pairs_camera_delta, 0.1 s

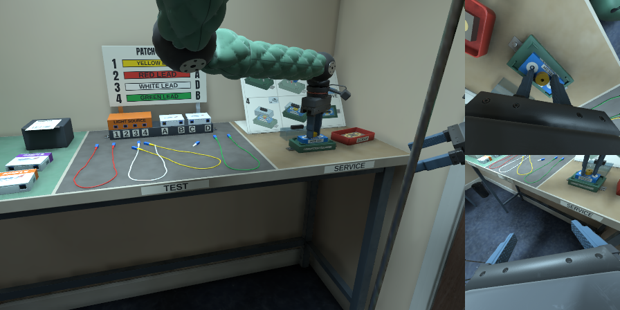R 407 2 677, -75 31 59, 46 -39 80, 110. L 263 -71 989, 0 93 36, -67 26 -69, 34. Base. Camera 341, 1 -93 -36

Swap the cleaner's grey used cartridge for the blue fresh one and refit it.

R: position x=+0 y=+0 z=+0 rotation rx=+0.0 ry=+0.0 rz=-0.1 | L: position x=+0 y=+0 z=+0 rotation rx=+0.0 ry=+0.0 rz=+0.1 grip=-34 | base forward=+0 left=+0 turn_left=+0.0
